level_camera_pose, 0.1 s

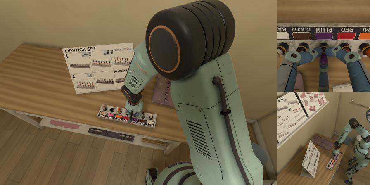R -22 683 319, 2 100 4, -75 -1 66, 8, tips 0 -12 146, 10 6 146, -12 6 146. Base. Head -3 56. Camera 746, 0 83 56, 100 0 0
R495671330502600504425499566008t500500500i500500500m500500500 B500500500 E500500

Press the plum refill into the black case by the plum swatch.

R495671330502600504425499566000t500515492i480489487m520489487
